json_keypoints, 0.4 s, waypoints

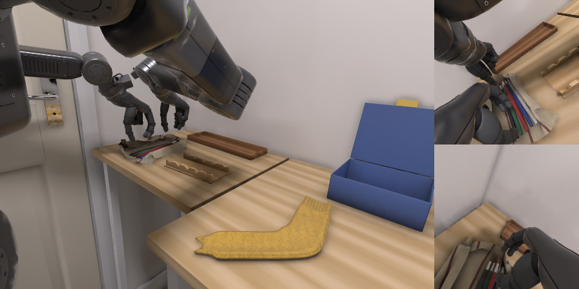R 601 -319 73, 10 8 -99, 64 -77 1, 37, tips 15 21 124, 24 73 126, 7 73 125, -10 40 66, -21 39 59. L 505 -218 70, 1 0 -100, -64 77 -1, 37, tips 14 -21 124, 24 -73 125, 7 -73 125, -10 -40 66, -21 -39 60. Base. Camera -242 -285 273, 93 -22 -30, -22 -97 3
{"right": {"points": [588.2, -328.5, 191.6, 582.2, -297.2, 72.4, 618.9, -341.5, 72.8], "thumb": [14.8, 20.8, 124.0], "index": [24.0, 73.3, 125.6], "middle": [6.5, 73.4, 125.2], "ring": [-9.7, 40.2, 65.7], "little": [-21.4, 39.3, 59.5]}, "left": {"points": [503.8, -218.1, 189.7, 486.9, -196.1, 69.6, 523.3, -239.6, 69.9], "thumb": [14.4, -21.0, 124.2], "index": [24.1, -72.6, 124.9], "middle": [6.7, -73.0, 125.0], "ring": [-9.9, -40.1, 65.7], "little": [-21.4, -38.9, 59.7]}, "base": [0.0, 0.0, 0.000]}

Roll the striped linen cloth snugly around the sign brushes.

{"right": {"points": [548.4, -358.1, 182.4, 541.1, -325.7, 63.5, 580.1, -368.4, 63.5], "thumb": [14.9, 20.6, 124.1], "index": [23.9, 73.4, 125.6], "middle": [6.5, 73.6, 125.2], "ring": [-9.7, 40.2, 65.8], "little": [-21.0, 38.8, 59.1]}, "left": {"points": [460.0, -245.3, 177.3, 441.2, -223.9, 57.4, 479.5, -266.0, 57.3], "thumb": [14.6, -21.2, 124.3], "index": [24.0, -72.2, 124.9], "middle": [6.7, -72.5, 124.9], "little": [-20.9, -39.0, 59.0]}, "base": [0.1, 0.0, 0.000]}
